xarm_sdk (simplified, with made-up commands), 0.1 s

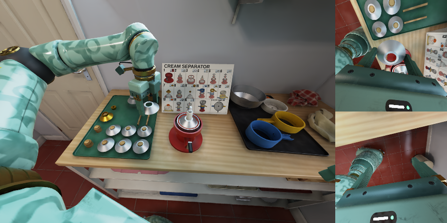R 400 -340 216, 0 0 -100, 37 -93 0, 110. L 426 227 227, -1 0 -100, 99 -12 -1, 76. Base. Head 23 43. Camera 147 32 507, 67 28 -68, 39 -92 0
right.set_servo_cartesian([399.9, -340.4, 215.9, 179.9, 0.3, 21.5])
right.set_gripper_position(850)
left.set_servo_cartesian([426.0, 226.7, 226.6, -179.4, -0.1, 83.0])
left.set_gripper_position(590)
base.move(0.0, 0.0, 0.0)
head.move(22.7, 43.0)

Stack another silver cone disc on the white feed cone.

right.set_servo_cartesian([399.6, -340.3, 216.1, 180.0, 0.2, 21.5])
left.set_servo_cartesian([455.8, 165.1, 234.5, -180.1, 0.0, 84.2])
left.set_gripper_position(543)
base.move(0.1, 0.2, 0.0)
